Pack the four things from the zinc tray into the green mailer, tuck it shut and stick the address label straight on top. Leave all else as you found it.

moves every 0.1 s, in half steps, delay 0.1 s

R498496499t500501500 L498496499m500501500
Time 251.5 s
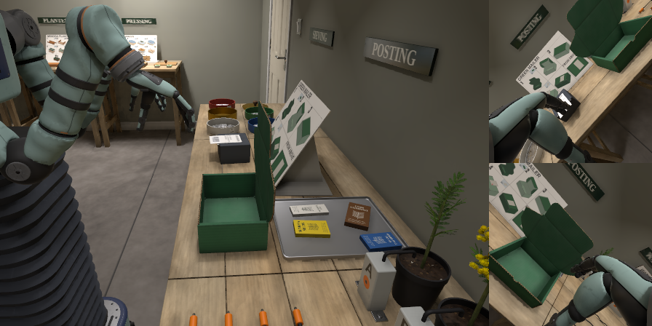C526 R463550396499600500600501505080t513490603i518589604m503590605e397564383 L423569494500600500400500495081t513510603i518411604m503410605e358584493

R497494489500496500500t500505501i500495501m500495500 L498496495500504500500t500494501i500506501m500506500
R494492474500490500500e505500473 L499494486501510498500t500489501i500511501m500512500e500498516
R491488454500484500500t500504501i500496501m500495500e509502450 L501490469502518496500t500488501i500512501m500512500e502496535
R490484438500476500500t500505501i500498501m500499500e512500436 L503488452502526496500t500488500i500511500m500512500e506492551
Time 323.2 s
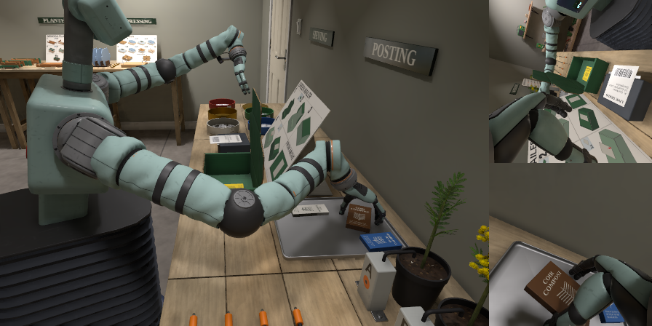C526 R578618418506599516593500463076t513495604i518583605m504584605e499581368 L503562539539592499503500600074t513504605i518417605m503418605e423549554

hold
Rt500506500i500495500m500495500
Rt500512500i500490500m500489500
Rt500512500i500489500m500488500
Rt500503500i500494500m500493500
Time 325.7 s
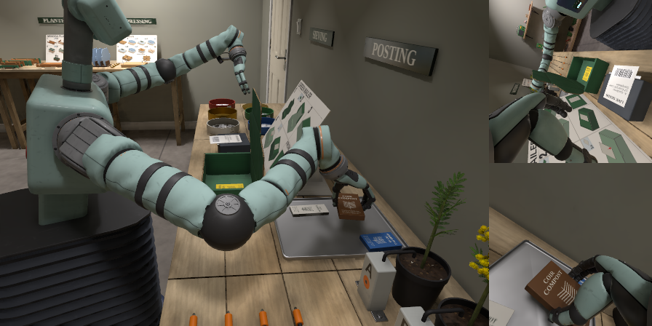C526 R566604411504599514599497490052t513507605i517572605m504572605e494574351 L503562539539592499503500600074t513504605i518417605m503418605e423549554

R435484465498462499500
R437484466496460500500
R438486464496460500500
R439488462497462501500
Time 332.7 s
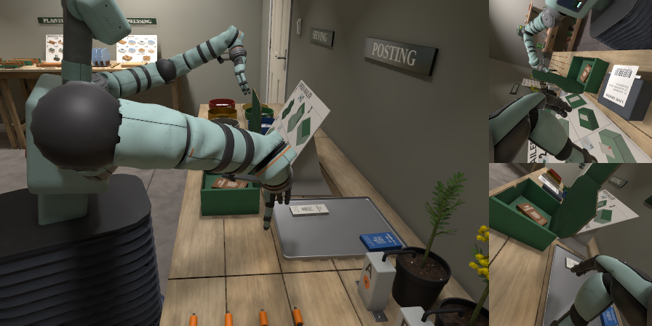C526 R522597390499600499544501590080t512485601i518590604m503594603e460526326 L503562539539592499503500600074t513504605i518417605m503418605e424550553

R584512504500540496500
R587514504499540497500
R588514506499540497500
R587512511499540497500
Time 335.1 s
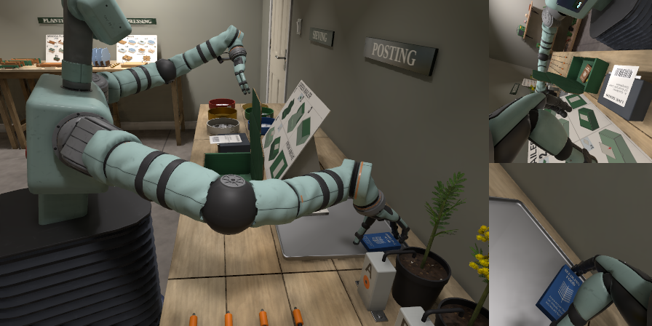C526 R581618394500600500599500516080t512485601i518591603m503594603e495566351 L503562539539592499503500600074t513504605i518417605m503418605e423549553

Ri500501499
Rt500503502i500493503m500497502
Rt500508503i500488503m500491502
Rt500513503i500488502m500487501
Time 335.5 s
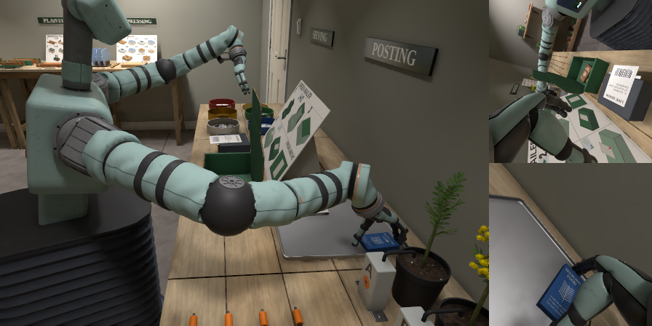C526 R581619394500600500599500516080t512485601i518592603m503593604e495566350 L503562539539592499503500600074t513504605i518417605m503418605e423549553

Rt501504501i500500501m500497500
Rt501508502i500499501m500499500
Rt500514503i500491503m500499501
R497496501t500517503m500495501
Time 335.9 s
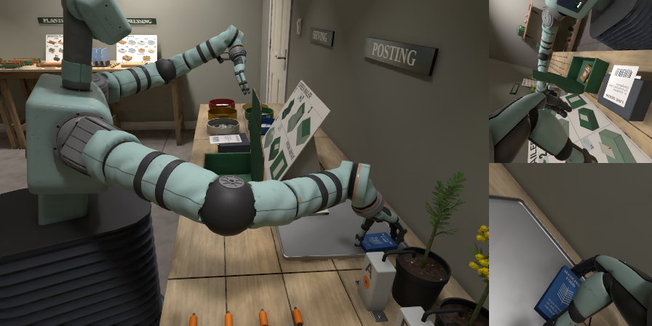C526 R581619394500600500599500516079t513494604i518586605m503586605e495566350 L503562539539592499503500600074t513504605i518417605m503418605e423549553

R497492501
R497486501t501519502i500487502m500492500
R492468502
R486454504
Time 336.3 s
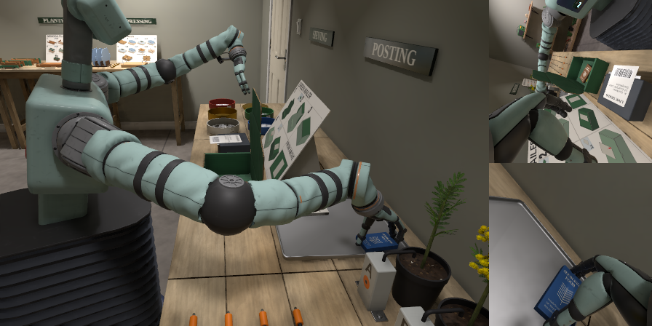C526 R581618394500600500599500516076t513496605i518585606m503585605e495565350 L503562539539592499503500600074t513504605i518417605m503418605e423550553

R484450505
R486456506
R492472502
hold
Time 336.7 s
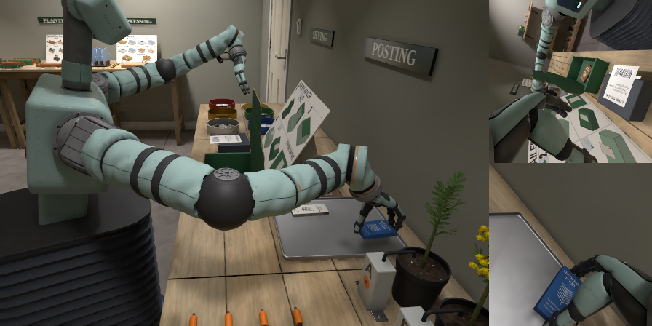C526 R579609395500600500599500516076t513495605i518584606m503584605e494561348 L503562539539592499503500600074t513504605i518417605m503418605e423549553

hold
hold
R477492497500490500500
R456486492500480500500
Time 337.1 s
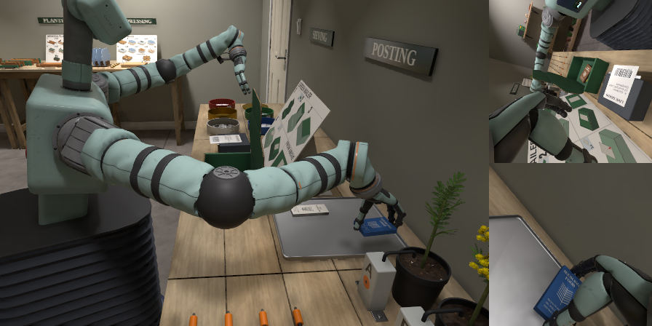C526 R578608395500600500599500516076t513495605i518584606m503584605e494561348 L503562539539592499503500600074t513504605i518417605m503418605e423549553

R436482488500472500500
R420480484500464500500
R410480481500462500500
R408480480501462503500
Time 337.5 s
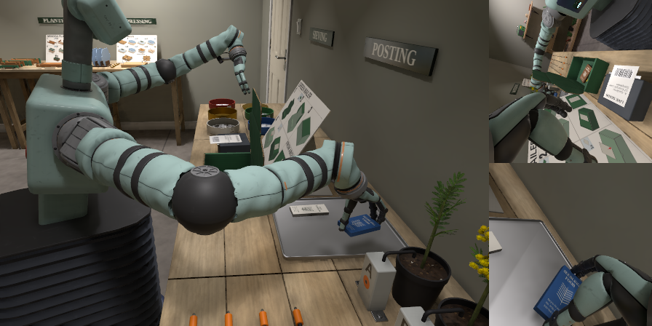C526 R566605393501600499594500535076t513495605i518584606m503584605e486555337 L503562539539592499503500600074t513504605i518417605m503418605e423549553

R410480481501460503500
R412480482501460503500
R414478483499462502500
R413476485499462502500
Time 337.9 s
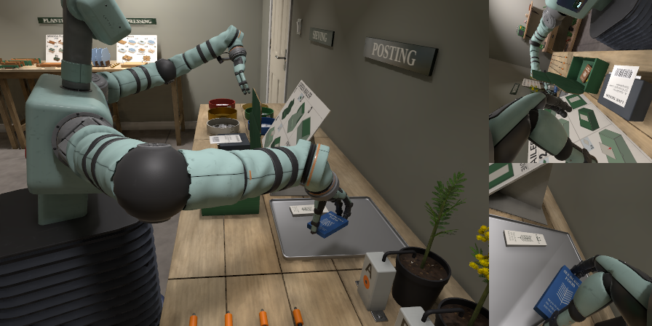C526 R547601389501600499579500561076t513495605i518584606m503584605e473541328 L503562539539592499503500600074t513504605i518417605m503418605e423549553

R414478483501460503500
R414478483501460503500e450450496
R414482495501462503500
R414486508501460503500
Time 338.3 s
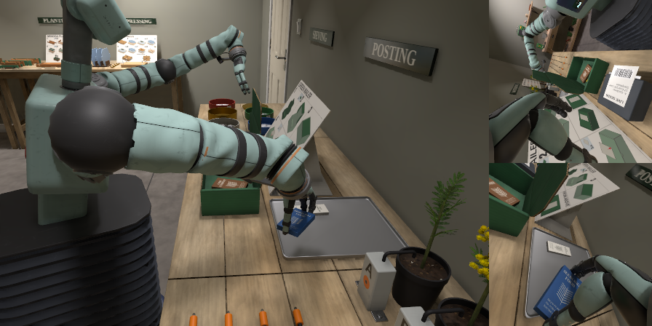C526 R528597386501600499559500581076t513495605i518584606m503584605e460526326 L503562539539592499503500600074t513504605i518417605m503418605e423550553

R417488523501460503500
R419488536501460503500
R422488540499460502500
R424486543499462502500
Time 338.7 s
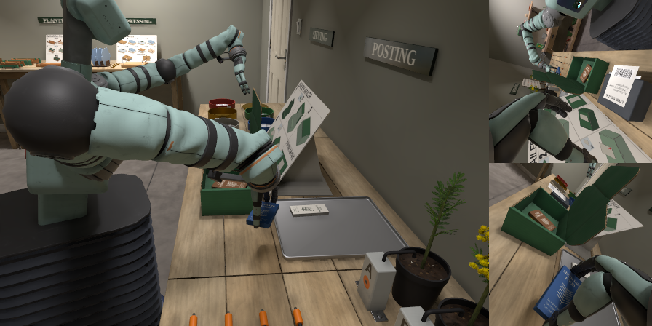C526 R511595390501600499533500595076t513495605i518584606m503584605e453522325 L503562539539592499503500600074t513504605i518417605m503418605e424550553

R437484557502470501500
R453486575502480501500
R470492593499488502500
R480498605
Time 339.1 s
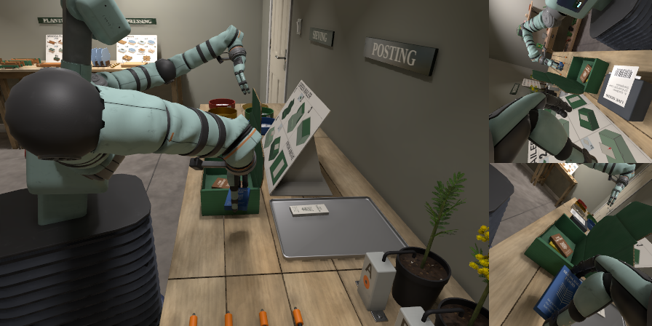C526 R498593403501600499511501599076t513495605i518584606m503584605e455523325 L503562539539592499503500600074t513504605i518417605m503418605e424550553

R482498609502500501500
R481496608
R484494605e607598571
R487496604504502497500
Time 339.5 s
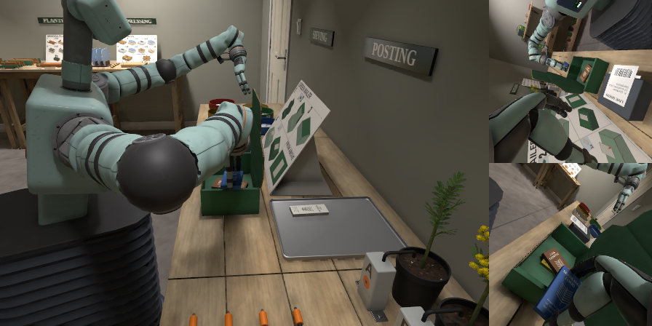C526 R494593426500600498509502600076t513495605i518584606m503584605e479544332 L503562539539592499503500600074t513504605i518417605m503418605e424550553

R485514599503510499500
R485536587501518498500
R485560565501520498500
R489574542501520498500
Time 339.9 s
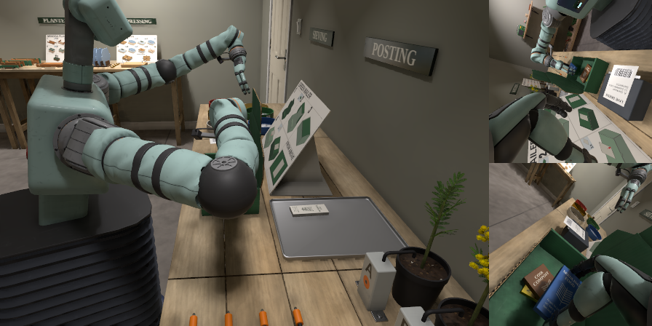C526 R492597447500600499516501599076t513495605i518584606m503584605e496558351 L503562539539592499503500600074t513504605i518417605m503418605e424550554

R494564520501514498500i498488502m501493501
R497544505t500514502i499491502m501495501
R498522499t500505501i500497501m500498500
Rt500499500i501500500m500500499
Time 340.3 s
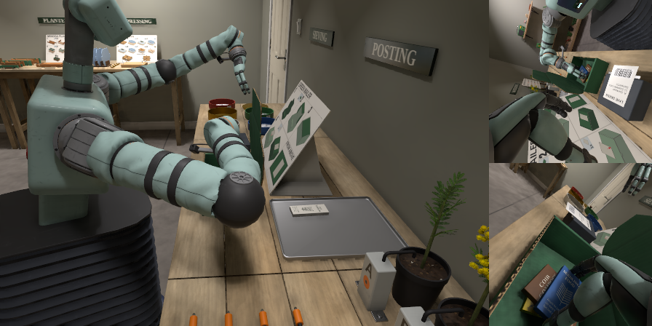C526 R491610453500600499526501597076t513495605i517584606m504584606e499568357 L503562539539592499503500600074t513504605i518417605m503418605e423550554

Rt500499500i500501500m500501500
Rt500499500i500501500m500502500
Rt500499499i500502499m500503500
Rt500495498i500505498m500506499
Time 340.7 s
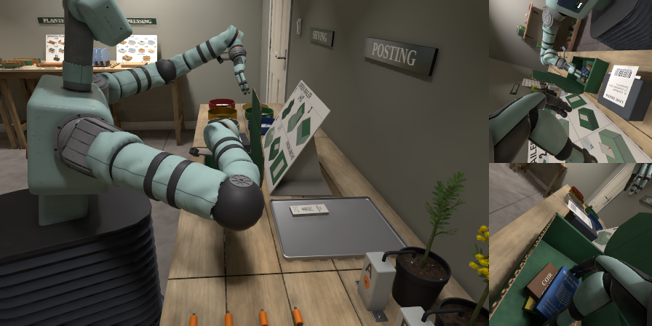C526 R491611453500600499526501597080t513493604i518586605m503586605e498569357 L503562539539592499503500600074t513504605i518417605m503418605e423550554

Rt500492496i500510495m500508497
Rt500493497i500511495
Ri500508496
hold
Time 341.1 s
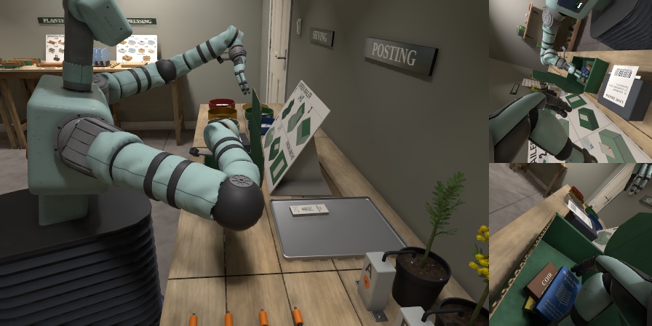C526 R491611453500600499526501597080t513486601i518592603m503593603e498569357 L503562539539592499503500600074t513504605i518417605m503418605e424550554

Ri500503498
hold
Rt501499500
Rt500499500
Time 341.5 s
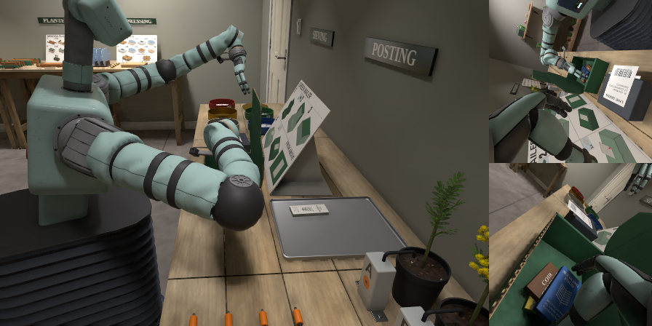C526 R491611453500600499526501597080t513485601i518593603m503594602e498569357 L503562539539592499503500600074t513504605i518417605m503418605e424550554

hold
hold
R497482496
R499464490500496500500
R500442475500488500500
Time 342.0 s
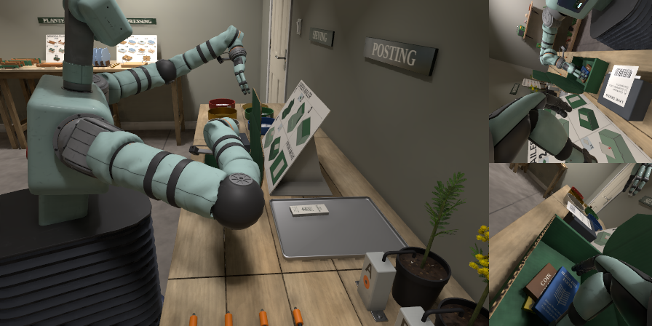C526 R491609452500600499526501597080t513484601i518593603m503594602e498568357 L503562539539592499503500600074t513504605i518417605m503418605e424550554

R499428456500480500500t500504502i500494502m500498501
R500434432500476500500t500510504i500489503m500492503
R505452414500478500500t500514504i500487502m500489503
R510472401500482500500t500513502i500491500m500490502
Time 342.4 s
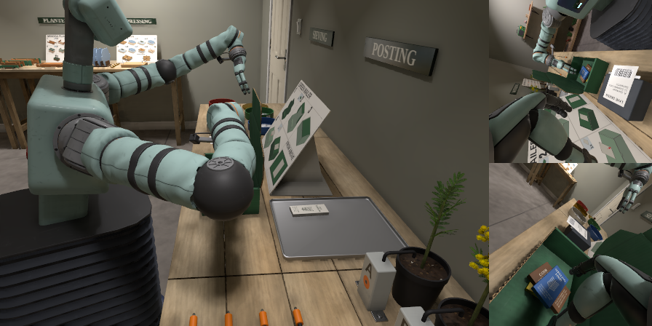C526 R492596441501600499511500599080t513490603i518582606m503590604e493556347 L503562539539592499503500600074t513504605i518417605m503418605e423550554

R511488395499486502500m500490500
R517494393499488502500i500500499m500489500
R520494395499488502500t500503500i500498500m500495500
R521496393497490501500t500504500i500498500m500496500
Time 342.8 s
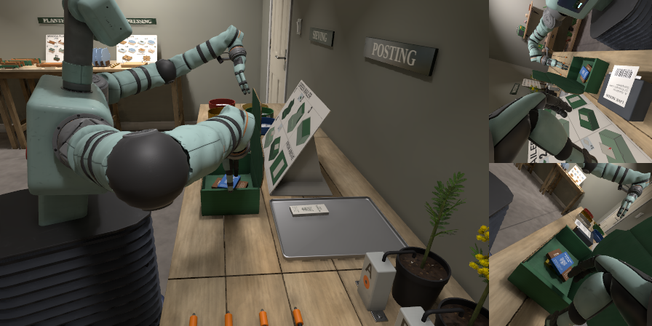C526 R495594418501600500500500600063t513501605i517576606m503576605e473539329 L503562539539592499503500600074t513504605i518417605m503418605e424550554

R523496394498490499500t500501500i500501500m500499500
R534500403500490500500t500506500i500497500m500497500
R551504418499492502500t499500500i500502500m500499500
R569506444497494501500t500506500i500497500m500498500
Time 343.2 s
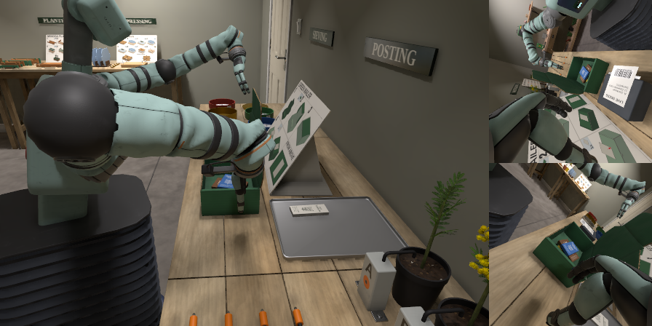C526 R502594397501600501493499600056t513505605i517574606m503574605e457523326 L503562539539592499503500600074t513504605i518417605m503418605e424550553

R584508470t500500499i500500499m500501500
R587510504498498499500t500504500i500499500m500499500
R582512533498498499500t500498500i500501500m500501500
R572518559
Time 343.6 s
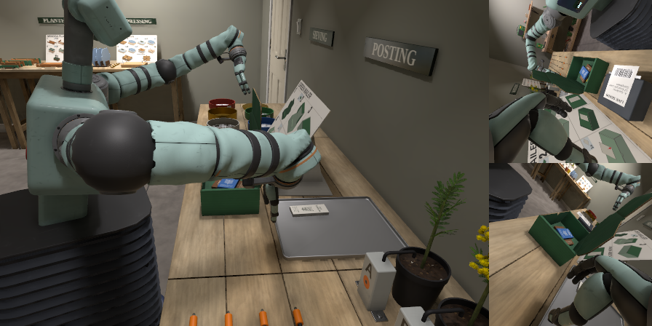C526 R520596394500600500490500600053t513507604i517573605m503573605e466533327 L503562539539592499503500600074t513504605i518417605m503418605e424550553

R564524580e586588546
R562524588499498497500e585576566
R563524590e578566578
R558524586499498497500
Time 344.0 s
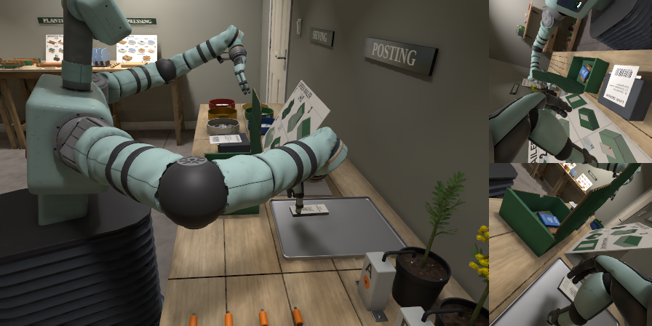C526 R535602410499600500489500599056t513505605i517574606m503574605e485551336 L503562538539592499503500600074t513504605i518417605m503418605e423549553

R552522580
R539516562
R527508539
R512502520
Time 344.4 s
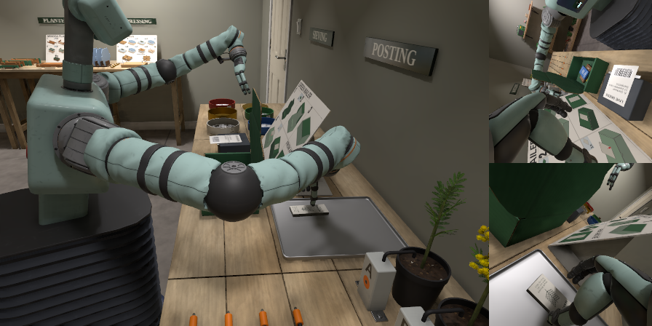C526 R546606425499600500488500599056t513505605i517574606m503574605e497561352 L503562539539592499503500600074t513504605i518417605m503418605e423550553

hold
hold
hold
R476502498t500497500i500503500m500503500
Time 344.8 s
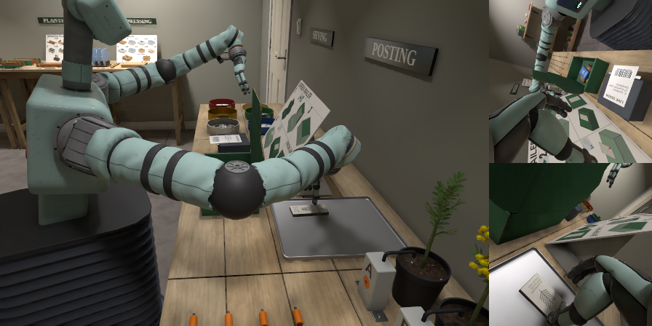C526 R547607427500600499488501599056t513505605i517574606m503574605e498562355 L503562539539592499503500600074t513504605i518417605m503418605e423550554

R448508495500502500500t500491500i500509500m500509500
R424516493500506500500t500487499i500511500m500513500
R413524492500506500500t500484496i500515496m500516498
R432536495500504500500t500484494i500516493m500517494
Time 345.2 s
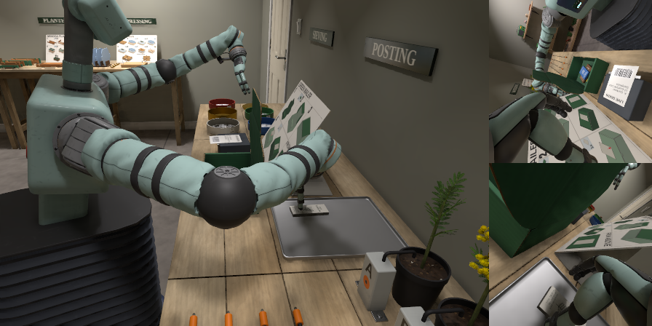C526 R535610426501600499491501600077t513495604i518585606m503585605e494561348 L503562539539592499503500600074t513504605i518417605m503418605e423550554

R462546500t502482491i500515491m500516491
R484542500501500503500t501486492i500514491
R495530502t499492495i500509493m500508495
R497514501t499497497
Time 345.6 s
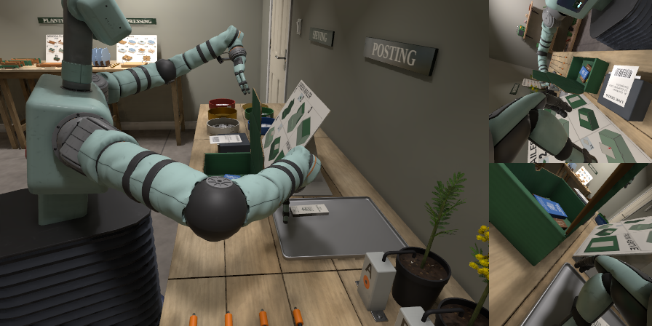C526 R528619426500600500493500600080t514475595i518602597m503603597e491563343 L503562539539592499503500600074t513504605i518417605m503418605e423550553

hold
hold
Rt500503502i500495503m500497502
Rt500507505i500490507m500491506
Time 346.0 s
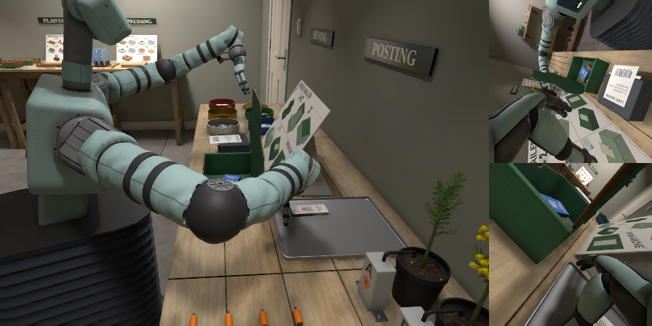C526 R528620426500600500492500600080t513473593i518605594m503606595e491564344 L503562539539592499503500600074t513504605i518417605m503418605e423550553

Rt500511507i500487508m500488508
Rt500509506i500500499m500493505
Rt500506503m500504497
Rt500505502
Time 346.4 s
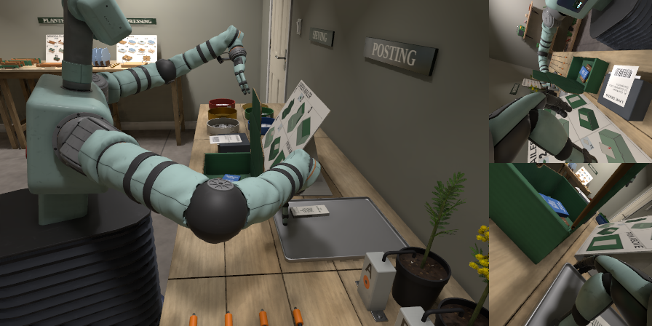C526 R528620426500600500492500600080t513483600i518598599m503596602e491564344 L503562539539592499503500600074t513504605i518417605m503418605e423550553

R498496499t500507503
R499488497t500513504i500495502m500493503
R497474496t500521505i500489505m500489505e502484501
R496446498t500526504i500486506m500487504
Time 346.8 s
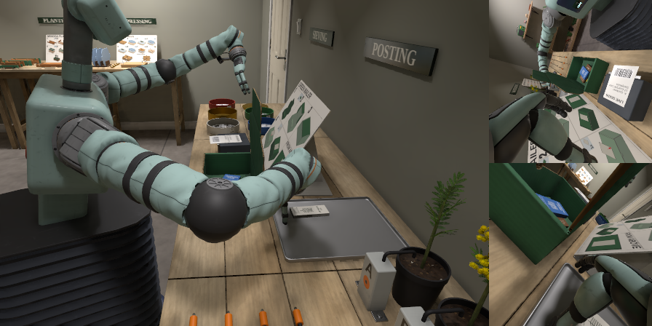C526 R528619425500600499492501600080t513492604i518599597m503598600e491563343 L503562539539592499503500600074t513504605i518417605m503418605e423550553

R495426502t500518502m500492502
R496448503t500512501i500494502
R497480501t500477496i500509498m500505501
Rt500477497i500505501m500501503
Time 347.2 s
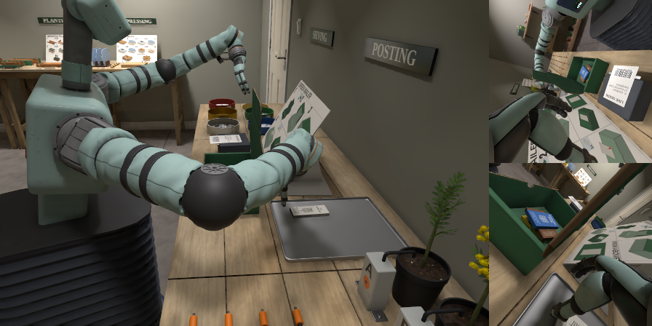C526 R528608426501600500492501600062t513513607i518587602m503588603e491557343 L503562539539592499503500600074t513504605i518417605m503418605e423550553

Rt500484498i500498503m500499502
R500496500t500500499i500498501m500499501
R513496500t500510500i500495502m500494500
R530498498500496500500i500492502m500489500
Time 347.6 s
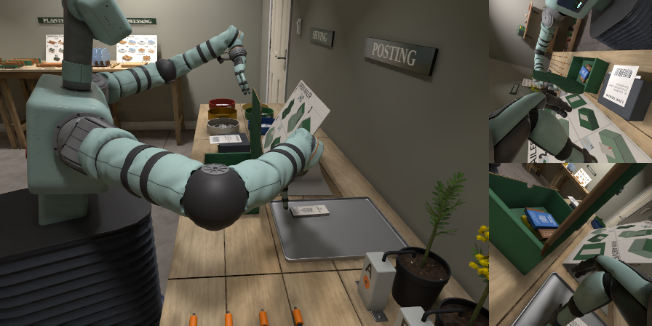C526 R528608426500600500492501600080t513494604i518590604m503589605e491557343 L503562539539592499503500600074t513504605i518417605m503418605e423550553

R546500500500494500500t500508500i500488501m500488500
R556500501501494498500i500488500m500495500
R558504497499494497500i500497500m500495500
R555512495498494499500t500495498i500498500
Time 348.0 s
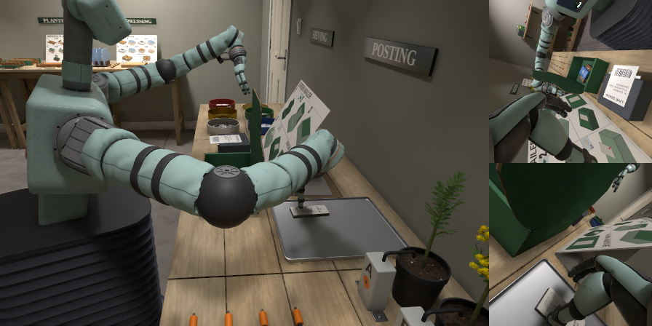C526 R539608425500600500488500599059t513505606i517576605m503578605e494560348 L503562539539592499503500600074t513504605i518417605m503418605e423550553

R537528499t500498500i500499500m500499500
R516542504501498498500t500504500i500495500m500499500
R505540503t500502500i500499500
R499526502t500504500i500499500m500498500
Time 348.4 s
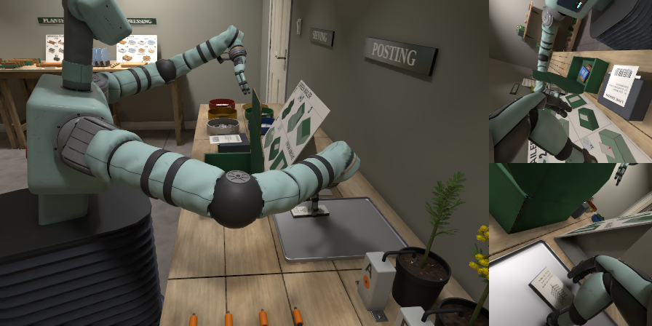C526 R547616426500600500485500599058t513504605i517574606m503576605e497566355 L503562539539592499503500600074t513504605i518417605m503418605e423550554

R497512501t500499500i500501500m500499500
hold
R497500501498500499500
Rt500502500i500499500m500497500
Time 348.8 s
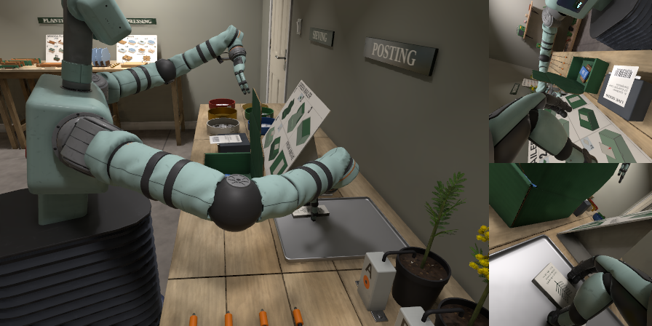C526 R547619426500600500485500599057t513505605i517574606m503574605e498568356 L503562539539592499503500600074t513504605i518417605m503418605e423550554

Rt500508500i500493500m500492500
Rt500511500i500489500m500488500
Rt500511500m500488500
R497498496t500510500i500489500m500495500
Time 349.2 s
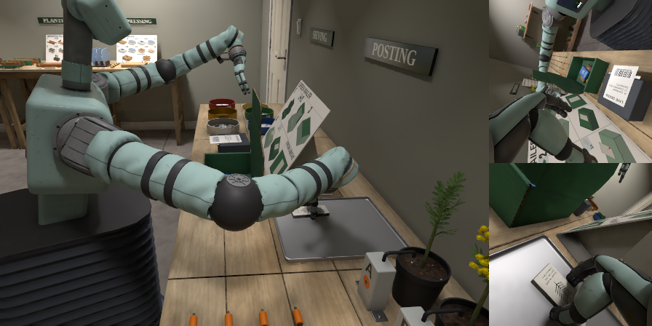C526 R547618426501600500485500599042t513512605i517568606m503565605e498568356 L503562539539592499503500600074t513504605i518417605m503418605e423550553

R499490497t500498500i500495500m500501500
R499476497t500499500i500498500m500499500
R500446500t501509498i500494498m500495499
R498428504t502521495i500489497m500493498
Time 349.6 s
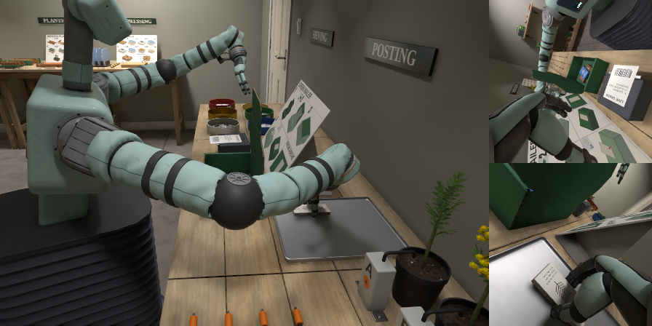C526 R547615426500600499485501599038t513512605i517563606m503563605e498567355 L503562539539592499503500600074t513504605i518417605m503418605e423550553

R496446503t502526493i500485496m500492497e505474507
Rm500492498e503488506
Ri500484496m500490497
Rt501524494
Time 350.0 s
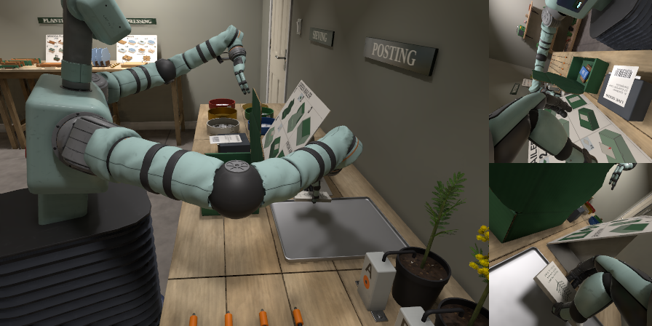C526 R547607426501600499485501599034t513516604i518562605m503562605e498562355 L503562539539592499503500600074t513504605i518417605m503418605e423549553

R497496496i499484496
R483492482
R468488462
R454480439500502500500t502523494i500485497m501491498
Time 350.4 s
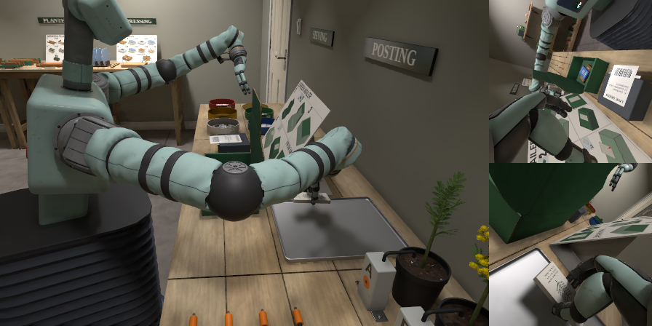C526 R545606423501600499485501599034t513515604i517562605m503562605e497561353 L503562539539592499503500600074t513504605i518417605m503418605e423550553

R442474421500504500500
R435472415t501522495i500486497
R431472413501502503500t501521495
R430474415501504503500t501520495i499487497m500492498
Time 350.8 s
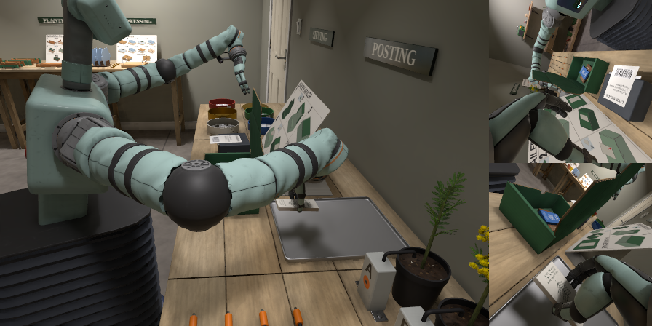C526 R533601407502600500487501599034t513515604i518562605m504562605e486553337 L503562538539592499503500600074t513504605i518417605m503418605e423550553

R429474421t501519496i499488497
R420476441499502502500
R412478466
R401480494501502503500e434432496
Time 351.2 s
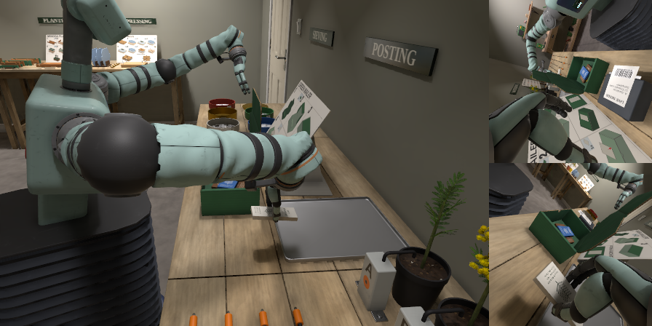C526 R516597392502600500490501600034t513515605i517561605m503562605e468533327 L503562538539592499503500600074t513504605i518417605m503418605e423550553

R397484519501504503500e443454496
R417486548501506503500t502521495e474484497
R444488570499506502500e515510501
R467492591499508502500
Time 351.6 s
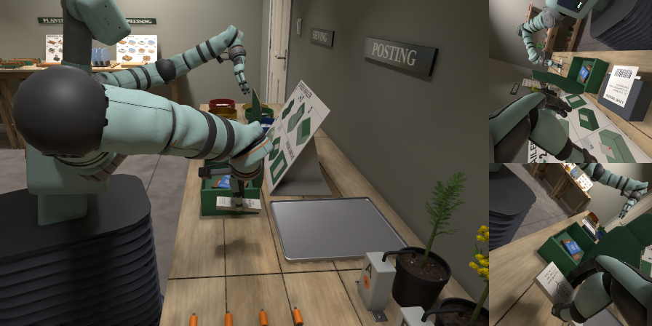C526 R498594399501600499494501600034t513515605i517561605m503562605e455522326 L503562539539592499503500600074t513504605i518417605m503418605e424550553

R482494606501508503500
R487494613504510502500t502522495i500487497
R488494614503512499500
R489492612503512499500
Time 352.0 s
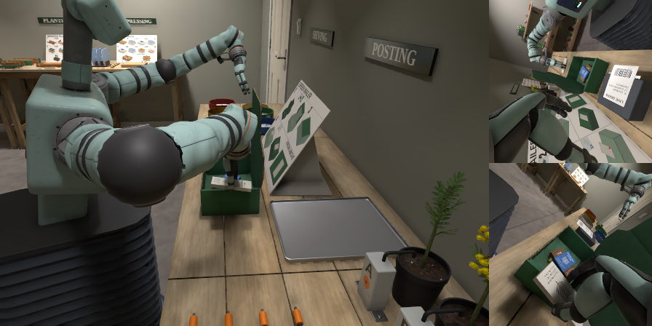C526 R494593421499600498500502600034t513515605i518561605m503562605e472537328 L503562539539592499503500600074t513504605i518417605m503418605e424550553

R489496610504514497500
R489510601502518496500
R489526587501520498500
R490550569501524498500
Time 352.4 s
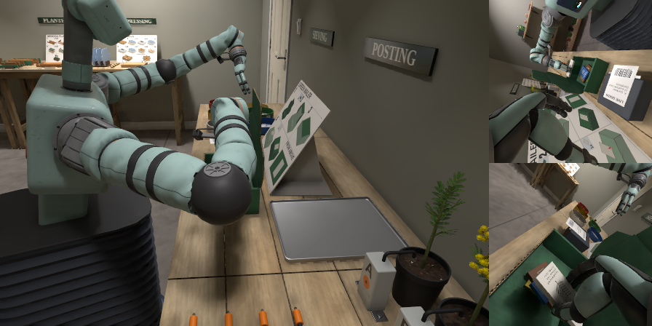C526 R493595444500600499512501599034t513515605i518561605m504562605e493557346 L503562539539592499503500600074t513504605i518417605m503418605e423550553

R491566550503524499500
R492556527503516499500
R495538509t501517497i499491498m500494498
R497518501501502498500t500506499i500497499m500498499
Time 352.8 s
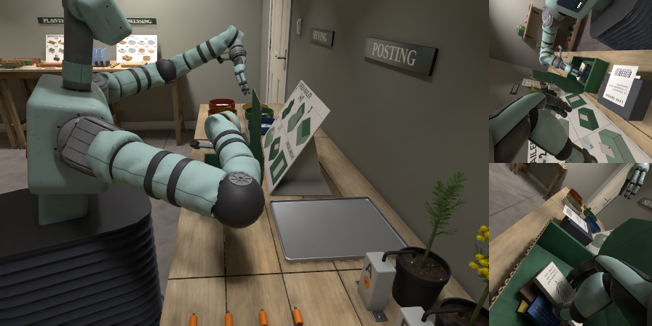C526 R491607453500600499526501597034t513515605i518561605m504562605e498568358 L503562539539592499503500600074t513504605i518417605m503418605e423550553

Rt500499500i500501500m500501500
R498500499t500499500i500501500m500501500
Rt500499500i500502500m500502500
R498498499t500498500i500502500m500502500
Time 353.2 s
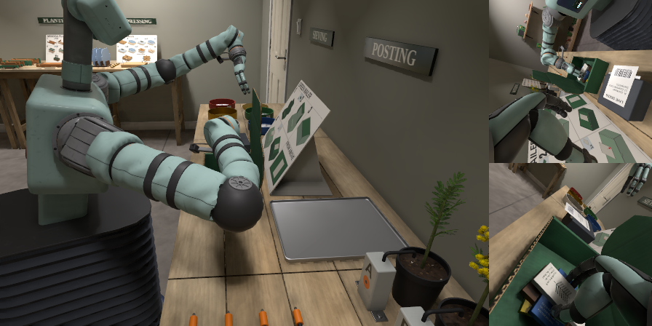C526 R491609453500600500526500596038t513512605i518563605m503563605e498570358 L503562539539592499503500600074t513504605i518417605m503418605e423550553

Rt500495500i500505500m500506500
Rt500492500i500508500m500509500
Rt500495500m500507500
hold
